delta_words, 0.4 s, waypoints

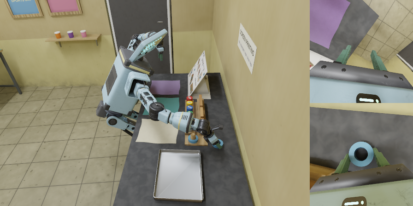R 315 1096 1041, 49 86 14, 26 0 -96, 66. L -22 929 2069, 0 100 0, -26 0 97, 60. Base. Camera 1112, -5 58 81, 100 9 0

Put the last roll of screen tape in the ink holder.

R up 17 near 1 tipaway 0 close 10 L right 0 tipaway 0 B500500500
